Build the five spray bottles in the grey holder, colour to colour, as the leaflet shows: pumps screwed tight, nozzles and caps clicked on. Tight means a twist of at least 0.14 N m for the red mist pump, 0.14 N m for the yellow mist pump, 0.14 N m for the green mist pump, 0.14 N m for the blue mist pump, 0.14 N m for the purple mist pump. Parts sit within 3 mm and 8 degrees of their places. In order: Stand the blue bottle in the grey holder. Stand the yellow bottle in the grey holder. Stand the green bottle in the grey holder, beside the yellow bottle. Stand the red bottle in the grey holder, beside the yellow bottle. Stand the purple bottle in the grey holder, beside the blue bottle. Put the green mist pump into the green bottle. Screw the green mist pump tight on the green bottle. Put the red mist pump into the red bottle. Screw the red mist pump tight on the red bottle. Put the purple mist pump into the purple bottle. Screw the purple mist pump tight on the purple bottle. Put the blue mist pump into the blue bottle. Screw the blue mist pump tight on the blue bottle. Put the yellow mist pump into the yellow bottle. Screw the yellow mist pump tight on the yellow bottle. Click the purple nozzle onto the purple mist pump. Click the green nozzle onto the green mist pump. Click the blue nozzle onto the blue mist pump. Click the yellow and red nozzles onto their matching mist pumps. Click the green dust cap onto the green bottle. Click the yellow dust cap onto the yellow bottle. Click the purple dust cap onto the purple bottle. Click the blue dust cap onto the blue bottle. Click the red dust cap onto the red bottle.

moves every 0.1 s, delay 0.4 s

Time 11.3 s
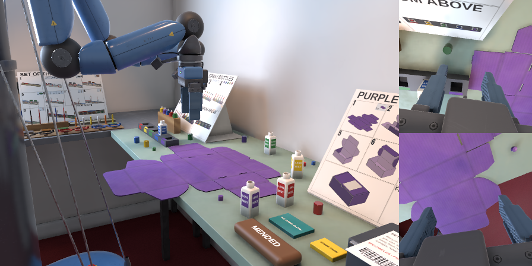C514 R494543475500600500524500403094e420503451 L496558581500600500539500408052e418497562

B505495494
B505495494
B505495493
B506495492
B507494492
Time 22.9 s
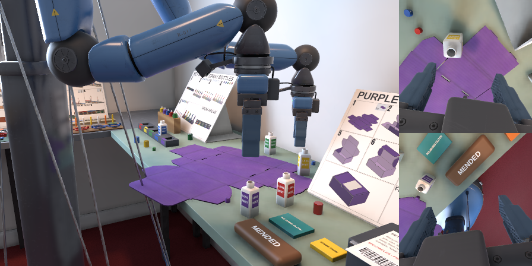C514 R524543397500600500487500401094e446503402 L572564482500600500476500403084e495492499

hold
hold
hold
hold
L500499500
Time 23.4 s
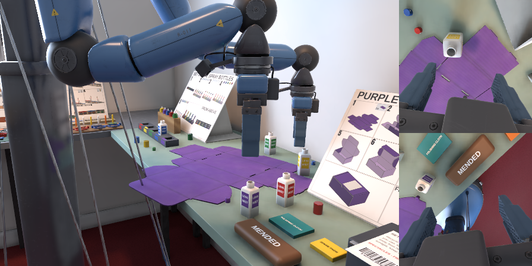C514 R524543397500600500487500401094e446503402 L572564482500600500477500403084e495492499

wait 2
L511511510500497500468
L522523518500493500500
L518532513500492500500
L508534506500492500500
L502522502500495499500
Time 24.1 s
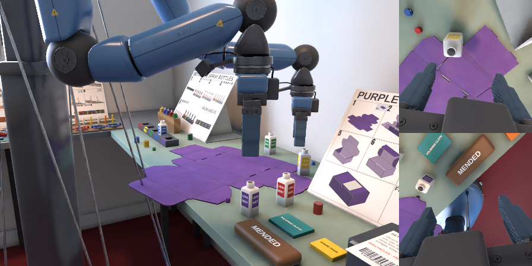C514 R524543397500600500487500401094e446503402 L573565482500600500477500403084e495492499

hold
hold
L499499500500500500460
L499500500500500500460
L500500500500500500462
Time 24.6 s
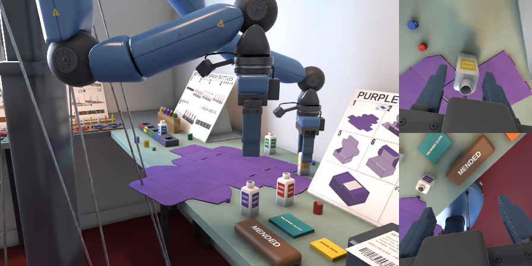C514 R524543397500600500487500401094e446503402 L579579487500600500489500401052e509484499

hold
L500499500
L500488500
L500476500
L500472500
